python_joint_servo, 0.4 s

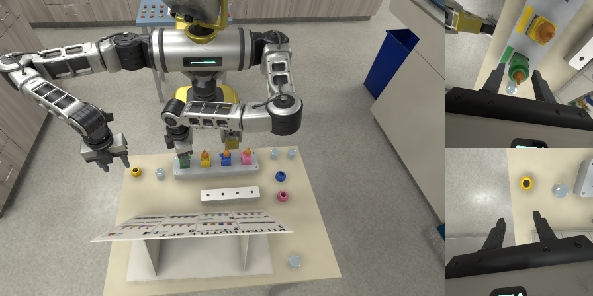R joints 95 75 -96 129 -90 88 -137, 330 -283 973, 0 0 -100, -20 98 0, 52. L joints 92 -2 -101 107 -91 79 -143, 274 -81 931, 0 0 -100, 95 30 0, 52. Torso joints 434. Base. Camera 747 8 1614, -59 6 -81, 7 100 2
right.servo_j([1.651, 1.304, -1.680, 2.255, -1.574, 1.538, -2.393])
right.gripper.move(0.052)
left.servo_j([1.614, -0.034, -1.763, 1.870, -1.585, 1.372, -2.503])
left.gripper.move(0.052)
torso.move(0.434)
base.move(0.000, 0.000, 0.000)

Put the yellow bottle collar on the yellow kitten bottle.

right.servo_j([1.502, 1.321, -1.765, 2.361, -1.767, 1.406, -2.284])
left.servo_j([1.699, 0.097, -1.676, 1.985, -1.492, 1.433, -2.275])
